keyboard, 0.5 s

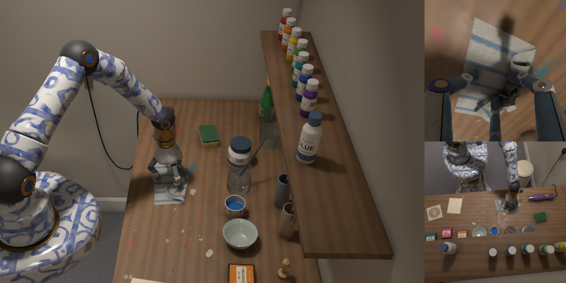R -98 1087 1058, 8 100 -1, 100 -8 -2, 58, tips 0 -42 146, 30 17 146, -30 17 147. Camera 1865, 3 66 75, 100 -4 0

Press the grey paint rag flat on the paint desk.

> d7 j1 z23 thumb 0 -8 -1 index 7 4 0 middle -7 4 0
